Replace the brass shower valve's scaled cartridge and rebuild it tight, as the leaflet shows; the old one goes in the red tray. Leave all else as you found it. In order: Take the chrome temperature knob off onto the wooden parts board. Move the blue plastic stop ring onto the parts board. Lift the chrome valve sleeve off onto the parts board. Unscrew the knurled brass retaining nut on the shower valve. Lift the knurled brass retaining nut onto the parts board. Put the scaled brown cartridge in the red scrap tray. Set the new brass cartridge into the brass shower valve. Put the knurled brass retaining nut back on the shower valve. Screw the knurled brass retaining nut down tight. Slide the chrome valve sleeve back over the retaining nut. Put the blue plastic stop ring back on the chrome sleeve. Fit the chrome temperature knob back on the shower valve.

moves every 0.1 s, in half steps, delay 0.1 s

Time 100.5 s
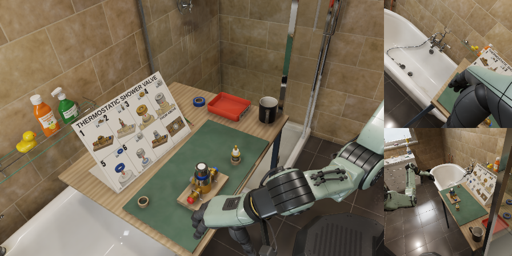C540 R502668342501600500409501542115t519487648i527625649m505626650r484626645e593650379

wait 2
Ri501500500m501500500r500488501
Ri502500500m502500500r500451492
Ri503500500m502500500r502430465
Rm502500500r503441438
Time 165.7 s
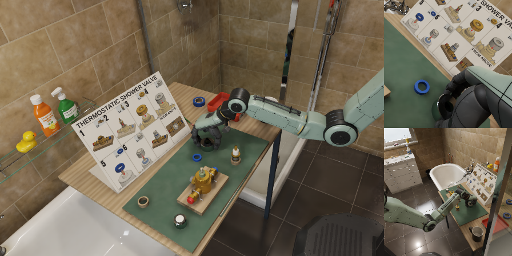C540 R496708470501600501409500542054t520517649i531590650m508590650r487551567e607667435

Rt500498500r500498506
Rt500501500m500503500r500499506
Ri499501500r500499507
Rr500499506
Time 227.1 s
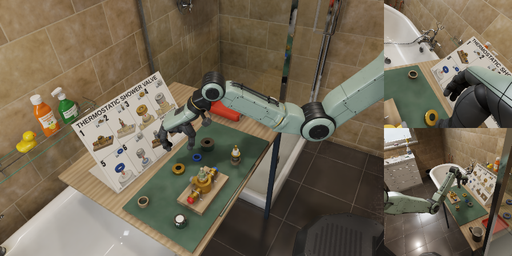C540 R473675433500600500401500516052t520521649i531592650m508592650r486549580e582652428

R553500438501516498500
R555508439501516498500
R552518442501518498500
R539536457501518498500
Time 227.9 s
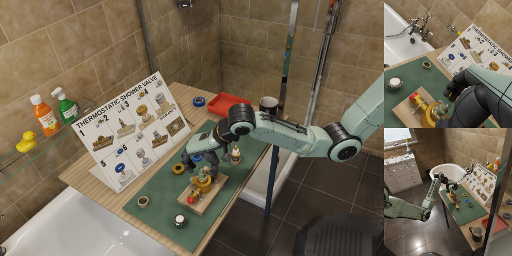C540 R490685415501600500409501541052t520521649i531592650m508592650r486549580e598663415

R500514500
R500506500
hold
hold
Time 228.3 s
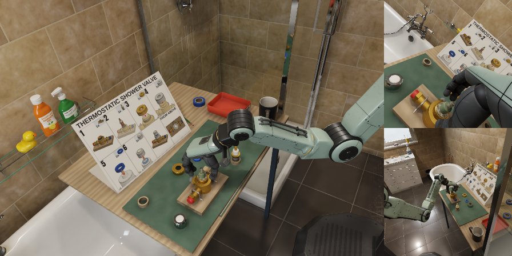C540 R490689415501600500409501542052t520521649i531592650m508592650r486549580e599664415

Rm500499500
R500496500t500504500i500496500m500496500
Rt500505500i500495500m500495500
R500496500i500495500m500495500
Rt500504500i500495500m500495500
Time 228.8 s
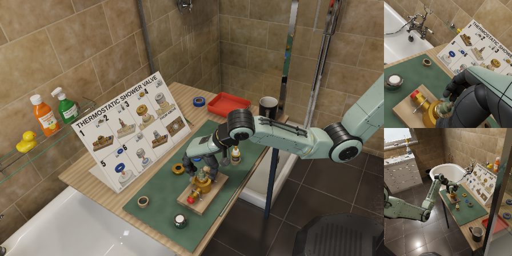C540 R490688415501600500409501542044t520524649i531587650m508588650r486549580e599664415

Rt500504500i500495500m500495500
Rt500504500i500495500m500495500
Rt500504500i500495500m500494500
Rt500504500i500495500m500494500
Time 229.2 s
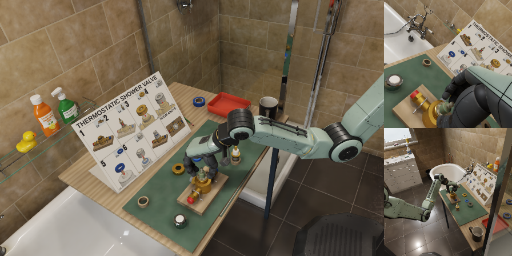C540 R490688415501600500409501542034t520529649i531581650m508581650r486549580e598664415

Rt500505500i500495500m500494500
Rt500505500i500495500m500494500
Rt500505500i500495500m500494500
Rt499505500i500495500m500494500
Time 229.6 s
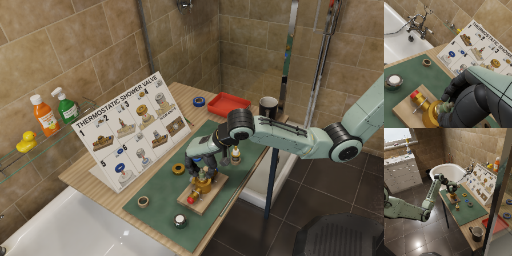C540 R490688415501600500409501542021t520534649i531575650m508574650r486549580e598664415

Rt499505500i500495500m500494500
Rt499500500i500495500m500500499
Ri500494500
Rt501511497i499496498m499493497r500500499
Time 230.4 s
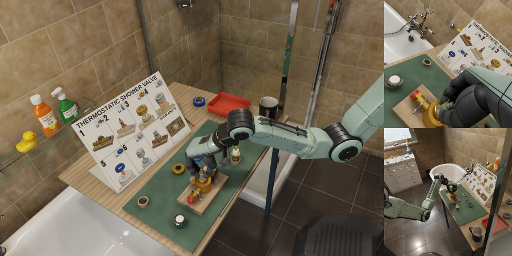C540 R490688415501600501409501542012t520539648i531569650m508570650r486549576e599664415

Rr500500497
Rr500500497
Rr500501497
Rr500501497
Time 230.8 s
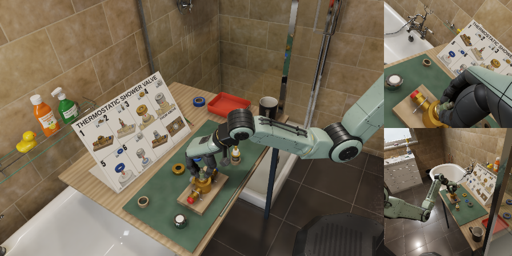C540 R490688415501600501409501542012t520539648i531569650m508570650r486549573e599664415

hold
Rr500501497
hold
hold
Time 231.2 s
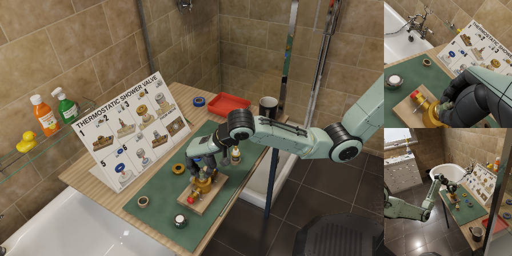C540 R490688415501600501409501542012t520539648i531569650m508570650r486550569e599664415

Rr500501498
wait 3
R500498500
R500496500
R500494500
hold
R500492500t503529489i497487495m499485493
R500490500t504532487i497485494m499483492
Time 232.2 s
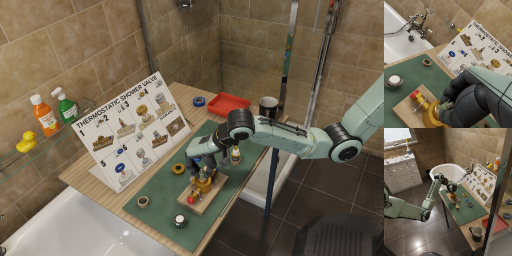C540 R490688415501600501409501542012t520539648i531569650m508570650r486551567e599664415

Rt504535485i497483493m498481491
R501488498
R501486498i496484493
R500484500t504535485
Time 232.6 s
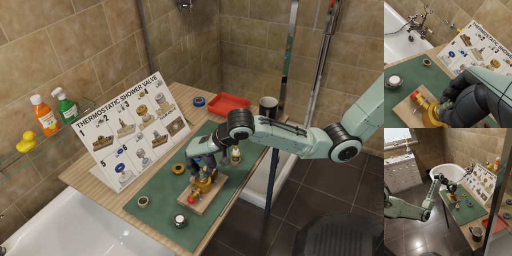C540 R490687414501600501409501542010t520539648i532568649m507569650r486551567e598664415

R502484501
R502484501
R502486501
R502486501
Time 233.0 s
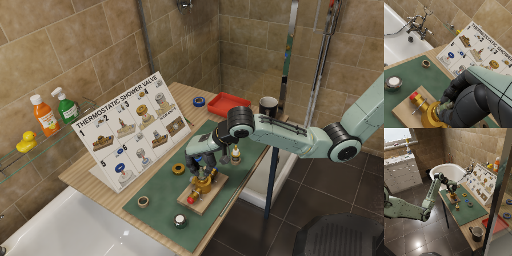C540 R490685414501600501409501542010t520540648i530569649m506569650r486551567e598663415

hold
hold
hold
R502498501
R502492501
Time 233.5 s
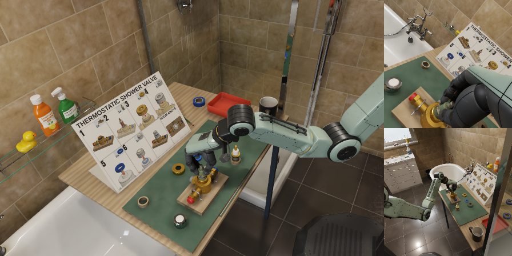C540 R490684415501600501409501542010t520540648i530569649m506569650r486551567e597663415

R502488499
R501488498
R500488500t502528490i498487495m501486494r500501500
R502486501t501526490m501487494
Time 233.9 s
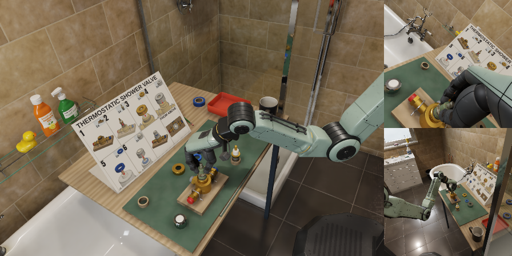C540 R490682414501600501409501542010t520540648i530569649m506569650r486551567e597662415

R502486501t501524491i498488495m501488494
R501486498t502528489i497487494m500486493
R501486498t502531488i496485494m499484492
R501486498t503535485i496483493m499482491
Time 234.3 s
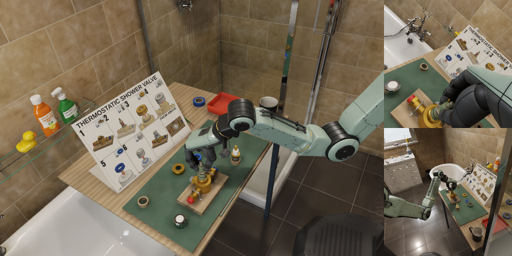C540 R490679415501600501409501542011t520540648i531569649m508570650r486552567e596662415

R500488500
R502488501t503534486
R502488501
R500488500
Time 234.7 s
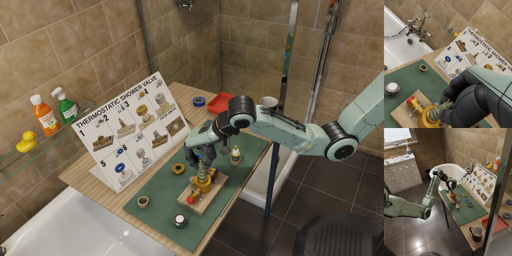C540 R490677414501600501409501542010t519540648i531569649m508570650r486552567e595661415

R500488500
R500488500
R502490501
hold
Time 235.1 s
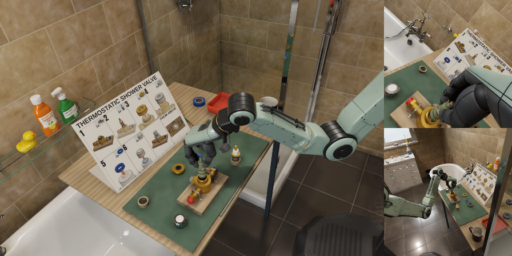C540 R490674414501600500409501542010t519540648i531569649m508570650r486552567e594661414

hold
R499500502
R502500509
R506498516
R510498530
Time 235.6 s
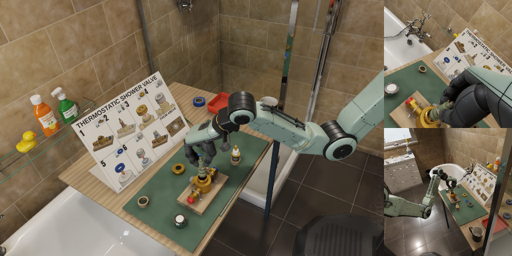C540 R490674415501600501409501542010t519540648i531569649m508570650r486552567e594661415

R513498543
R516498559500504500500
R521498573500508500500
R524498582500510500500
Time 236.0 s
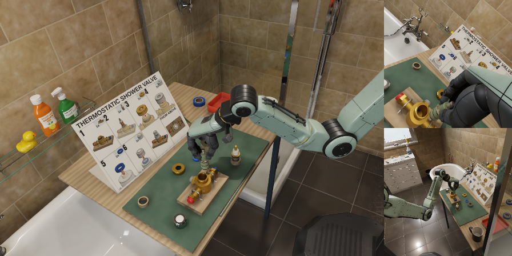C540 R493674424501600500410501543010t519540648i531569649m508570650r486552567e596662419

R525500586500512500500
R525498586500514500500
R527498587500514500500
R527498587500514500500
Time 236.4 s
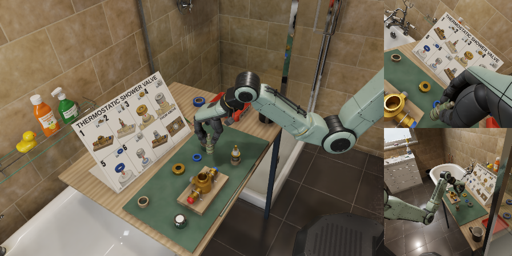C540 R499674443501600500414501551010t519540648i531569649m508570650r486552567e599664425

R527498587500514500500
R525498586502514501500
R525498586502514499500
R525498586501514498500
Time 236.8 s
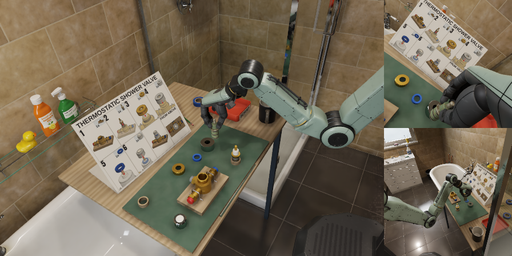C540 R505674463500600499420501560010t519540648i531569649m508570650r486552567e602665432

R525498586500514500500
R525498586502514501500
R527498587502514501500
R527498587500514500500
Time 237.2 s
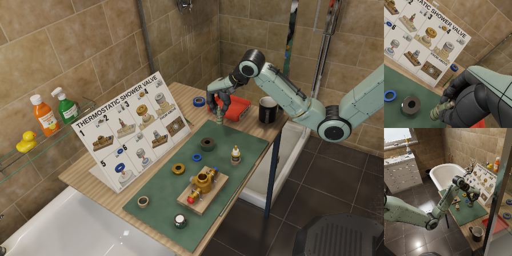C540 R511674482501600499427501568010t519540648i531569649m508570650r486552567e603664439

R525498586500514500500
R525498588502514501500
R525498586502514501500
R528500585500514500500
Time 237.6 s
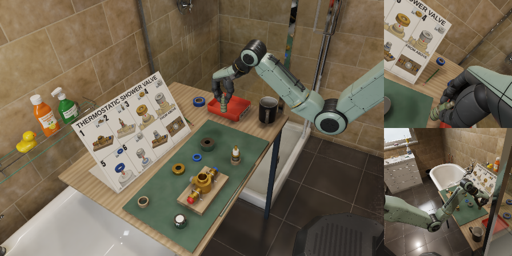C540 R517674502500600499434501575010t519540648i531569649m508570650r486552567e604663447

R528500585502514501500
R528504585502514501500
R527516581500514500500
R520540568502512501500
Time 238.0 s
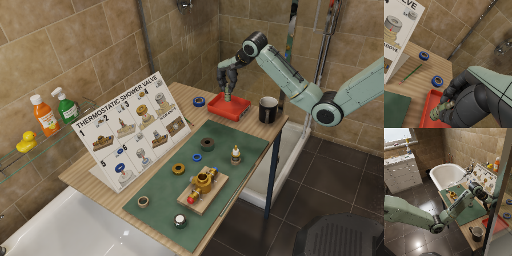C540 R523674521500600499443501582010t519540648i531569649m508570650r486552567e604661454

R514560552502510501500
R509570527
R504568509
R502558501
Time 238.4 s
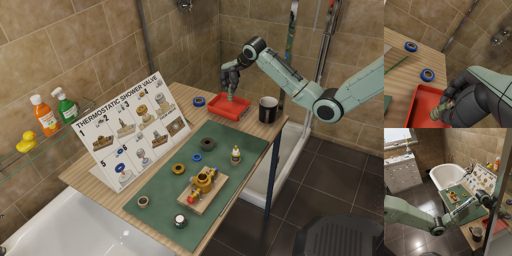C540 R527686533500600498449501586010t519540648i531569649m508570650r486552567e607661457

R501546498
R499530498
R499516498
R499506498
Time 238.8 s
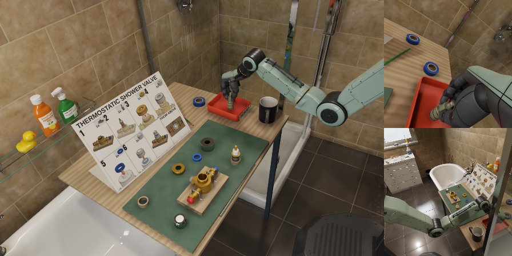C540 R527697533500600499449501586010t519540648i531569649m508570650r486552567e609663455

hold
hold
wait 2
R502500501
R502502501
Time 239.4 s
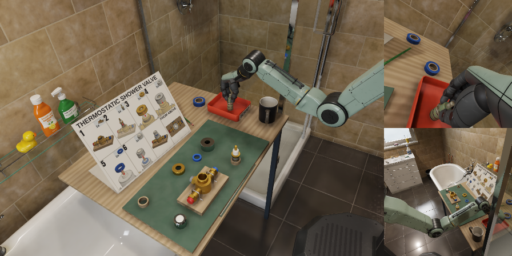C540 R527698533500600499449501586010t519540648i531569649m508570650r486552567e610663455

R500502500
R500502500
R500502500
R500502500
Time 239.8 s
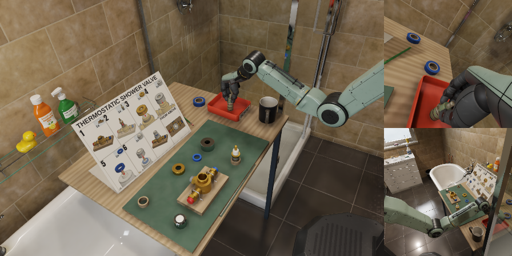C540 R527698533500600499449501586010t519540648i531569649m508570650r486552567e610663455

R500502500
hold
R500504500i496482493
R500506500
R500500500
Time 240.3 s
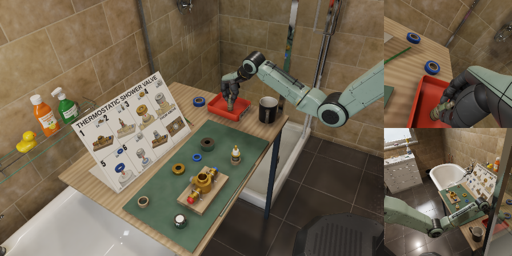C540 R527699533500600499449500586010t519540648i531568649m508570650r486552567e610663455

hold
hold
hold
hold
R500500500
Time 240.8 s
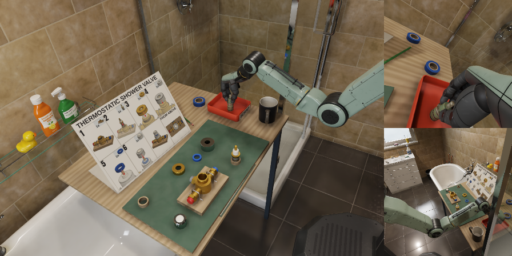C540 R527699533500600499449501586010t519540648i531568650m508570650r486552567e610663455

Rt502521493i497489496m499489495
Rt500504499i499498499m500498499
Rt500499500i500501500m500501500
hold
Rt500500499i500501500m500501500
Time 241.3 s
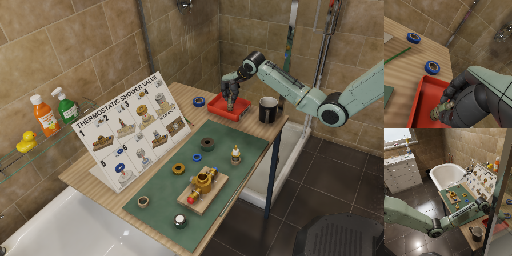C540 R527699533500600499449501586013t519538649i531569650m508571651r486552567e610663455

Rt500500499m500501500
Rt500497500i500504500m500504500
Rt500493500i500509500m500510499r500498505
Rt500490501i499513500m500512499r500496508
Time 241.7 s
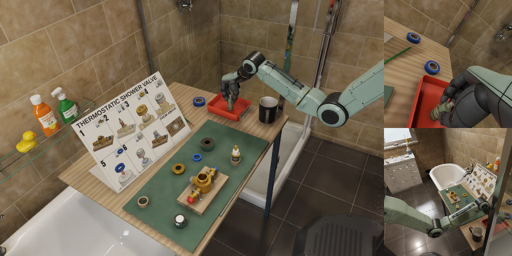C540 R527699533500600499449501586017t519536648i532572650m508573651r486552567e610663455

Rt500492500i499511500m500510499r500497509
Rt500497500i499506500m500505500r500499507
Rm500501500r500500505
hold
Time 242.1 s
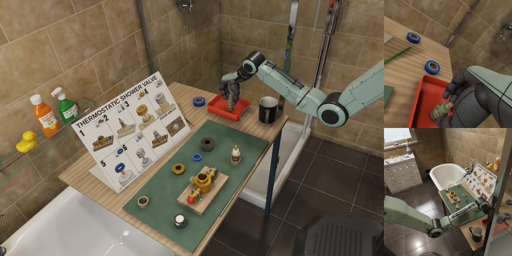C540 R527699533500600499449501586039t519527648i531585650m508585650r486548577e610663455

hold
R501492498
R501484498
R500470500
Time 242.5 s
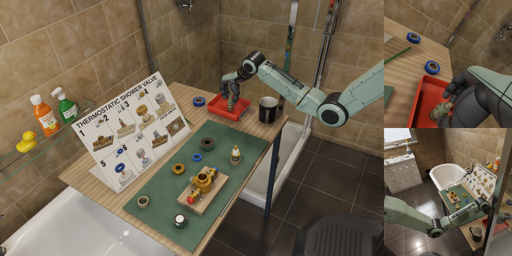C540 R527698533500600499449501586039t519527648i530585650m508585650r486549579e610663455

R500456500
R499442498
R499436489
R499440466500496500500
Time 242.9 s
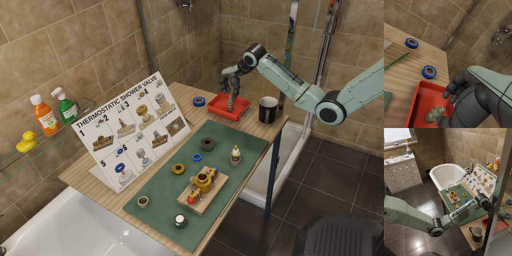C540 R527689533500600499449500586039t519527648i530585650m508585650r486549579e608662456

R498454441501490498500
R495476424499486498500
R495494415498484499500
R496504413498484499500
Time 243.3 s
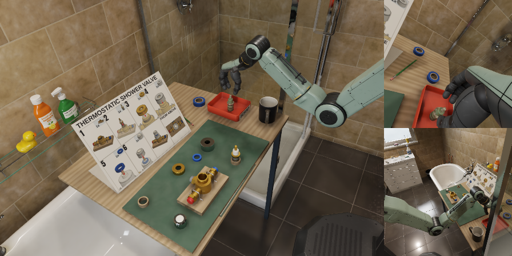C540 R526678521500600500443500582039t519527648i530585650m508585650r486549579e608663453

R496504413499482498500
R496504413499482498500
R496504413500484500500
R496504412500484500500
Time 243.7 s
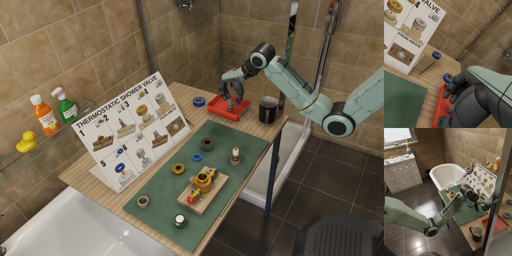C540 R525679502500600500433500574039t519527648i530585650m508585650r486549579e611667444

R496504412498482499500
R498504414498482499500
R497502416498482499500
R495502415498482499500
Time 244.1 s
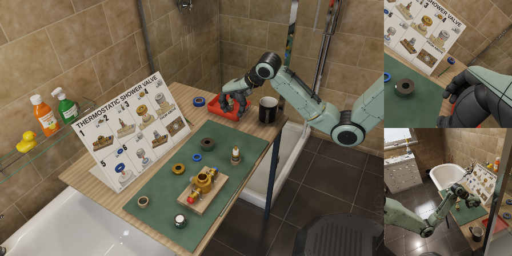C540 R524680483500600501424500565039t519527648i530585650m508585650r486549579e616670436

R496504413498484499500
R496504413498484499500
R497504416498482499500
R496514420498482499500
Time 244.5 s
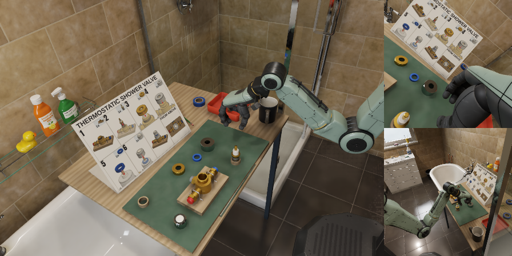C540 R523680463500600501416500555039t519527648i530585650m508585650r486549579e619672430

R496528426498484499500
R498548449498486499500
R498560477500488500500
R500554494
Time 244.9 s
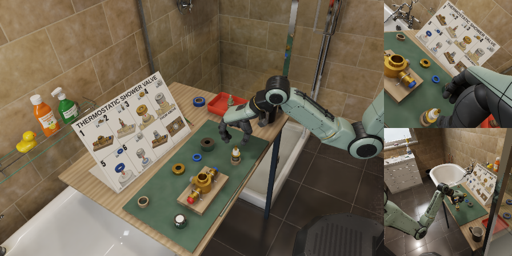C540 R522686448501600500410501544039t519527648i530585650m508585650r486549579e624674426

R500542500
R502528501
R502516501
hold
